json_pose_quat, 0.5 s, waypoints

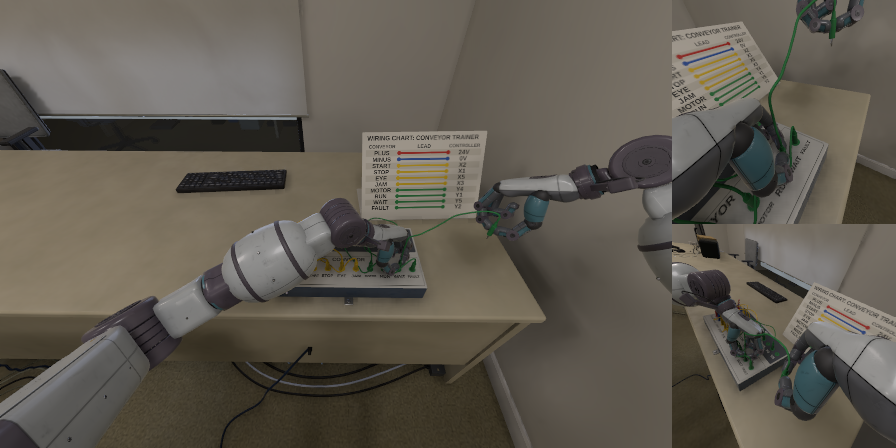R 613 -355 216, -20 30 -93, 83 56 0, 0, tips 25 43 133, 27 68 135, 9 56 78. L 622 -173 65, -23 -31 -92, -76 65 -3, 0, tips 24 -43 132, 28 -68 135, 9 -56 78. Base. Head 0 45. Camera 223 1 628, 71 0 -71, 0 -100 0
{"right": {"position": [0.613, -0.355, 0.216], "rotation": [0.161, -0.460, -0.869, -0.085], "gripper": 0.000, "thumb": [0.025, 0.043, 0.133], "index": [0.027, 0.068, 0.135], "middle": [0.009, 0.056, 0.078]}, "left": {"position": [0.622, -0.173, 0.065], "rotation": [0.175, 0.405, -0.892, 0.097], "gripper": 0.000, "thumb": [0.024, -0.043, 0.132], "index": [0.028, -0.068, 0.135], "middle": [0.009, -0.056, 0.078]}, "base": [0.000, 0.000, 0.000], "head": [-0.001, 0.787]}

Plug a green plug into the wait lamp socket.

{"right": {"position": [0.614, -0.355, 0.216], "rotation": [0.162, -0.460, -0.869, -0.085], "thumb": [0.026, 0.061, 0.124], "index": [0.031, 0.052, 0.125]}, "left": {"position": [0.622, -0.173, 0.064], "rotation": [0.175, 0.406, -0.892, 0.094], "gripper": 0.001, "thumb": [0.027, -0.061, 0.123], "index": [0.031, -0.050, 0.125]}}
